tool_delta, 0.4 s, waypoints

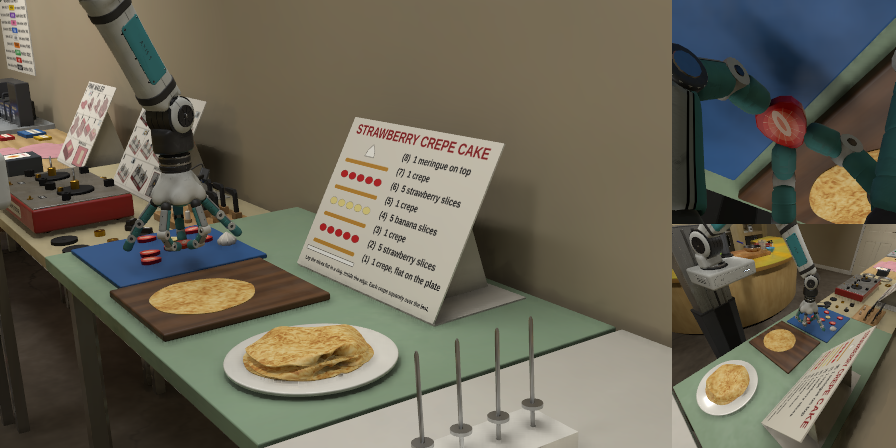R -317 495 1725, 0 100 0, 24 0 -97, 33, tips 0 -28 132, 107 -34 135, 13 18 132, -14 19 132, -102 -34 138. Base. Camera 544, -2 26 97, 100 6 0

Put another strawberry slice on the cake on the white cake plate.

R516564494500500500497t500501500i501499499m499499499r501499499l499500499
